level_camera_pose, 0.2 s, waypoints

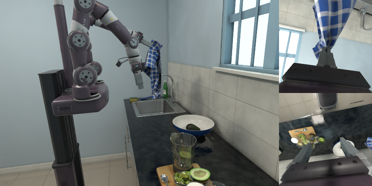R -10 177 923, 14 99 2, -14 0 99, 94. L 75 -42 1303, 85 47 23, -26 -2 97, 4. Camera 1513, -1 24 97, 100 6 0
R498544481514599502486500599094 L519489576585547523474498597004

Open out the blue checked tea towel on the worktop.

L519489576585547523474498597005
